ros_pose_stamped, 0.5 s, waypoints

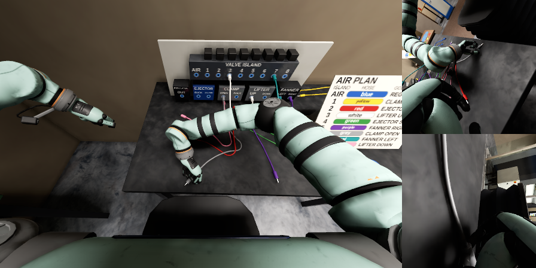R 244 47 1, -40 30 -87, -60 -80 0, 3, tips 15 28 90, 15 49 91, 6 36 54. L 393 334 162, 21 5 -98, 17 98 8, 11, tips 14 -23 90, 14 -56 91, 5 -36 62. Base. Head 0 52. Camera 112 3 544, 54 0 -84, 0 -100 0
right_pose: {position: {x: 0.2436, y: 0.0465, z: 0.0012}, orientation: {x: -0.915, y: 0.308, z: 0.246, w: 0.082}}
right_gripper: {position: 0.0026}
right_thumb: {thumb_x: 0.0145, thumb_y: 0.0276, thumb_z: 0.0901}
right_index: {index_x: 0.0152, index_y: 0.0494, index_z: 0.0911}
right_middle: {middle_x: 0.0058, middle_y: 0.0364, middle_z: 0.0544}
left_pose: {position: {x: 0.3933, y: 0.3338, z: 0.1621}, orientation: {x: 0.091, y: 0.990, z: 0.032, w: 0.104}}
left_gripper: {position: 0.0106}
left_thumb: {thumb_x: 0.0142, thumb_y: -0.0231, thumb_z: 0.0905}
left_index: {index_x: 0.0143, index_y: -0.0563, index_z: 0.0914}
left_middle: {middle_x: 0.0054, middle_y: -0.0363, middle_z: 0.0621}
base: {forward: 0.0000, left: 0.0000, turn_left: 0.000}
head: {pan: 0.001, tilt: 0.908}

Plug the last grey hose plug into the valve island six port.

right_pose: {position: {x: 0.2455, y: 0.0498, z: 0.0097}, orientation: {x: -0.914, y: 0.312, z: 0.245, w: 0.081}}
right_gripper: {position: 0.0010}
right_thumb: {thumb_x: 0.0148, thumb_y: 0.0346, thumb_z: 0.0869}
right_index: {index_x: 0.0162, index_y: 0.0432, index_z: 0.0878}
right_middle: {middle_x: 0.0058, middle_y: 0.0374, middle_z: 0.0526}
left_pose: {position: {x: 0.3933, y: 0.3340, z: 0.1620}, orientation: {x: 0.091, y: 0.990, z: 0.032, w: 0.104}}
left_gripper: {position: 0.0103}
left_thumb: {thumb_x: 0.0143, thumb_y: -0.0235, thumb_z: 0.0905}
left_index: {index_x: 0.0145, index_y: -0.0568, index_z: 0.0913}
left_middle: {middle_x: 0.0055, middle_y: -0.0364, middle_z: 0.0620}
base: {forward: 0.0000, left: 0.0003, turn_left: 0.000}
